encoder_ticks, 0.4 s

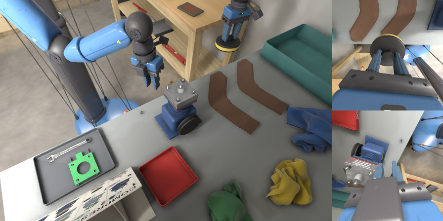R joints -18 21 99 0 -114 106, 538 -69 1071, 9 4 -100, -100 -2 -9, 26. L joints 8 49 56 0 -105 135, 689 299 1107, 0 0 -100, -60 -80 0, 36. Torso joints 829. Base. Camera 827 -452 1589, -29 49 -82, 86 51 0
1848,2287,3174,2052,748,3258,26,2137,2605,2690,2050,850,3585,36,829,0,0,2048

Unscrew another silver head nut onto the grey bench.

1845,2417,3069,2045,748,3601,26,2137,2607,2683,2050,853,3584,0,829,0,0,2048
